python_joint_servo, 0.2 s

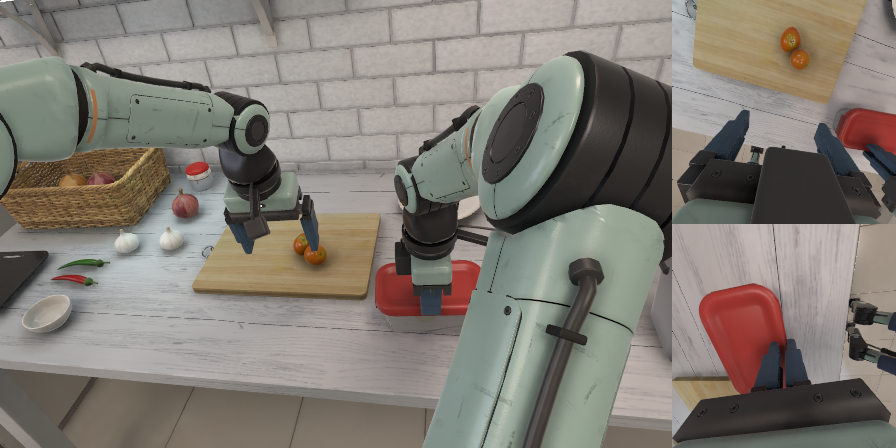R joints 5 28 12 99 -37 47 -68, 416 -183 81, 9 1 -100, -99 -9 -9, 11. L joints -44 35 -30 86 -13 51 29, 452 43 164, 21 2 -98, 9 -100 0, 94. Torso joints 283. Camera -66 -202 594, 77 23 -59, 18 -97 -14
right.servo_j([0.090, 0.486, 0.218, 1.725, -0.643, 0.826, -1.190])
right.gripper.move(0.011)
left.servo_j([-0.768, 0.608, -0.517, 1.498, -0.220, 0.888, 0.511])
left.gripper.move(0.094)
torso.move(0.283)

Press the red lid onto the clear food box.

right.servo_j([0.084, 0.552, 0.227, 1.609, -0.604, 0.954, -1.234])
right.gripper.move(0.000)
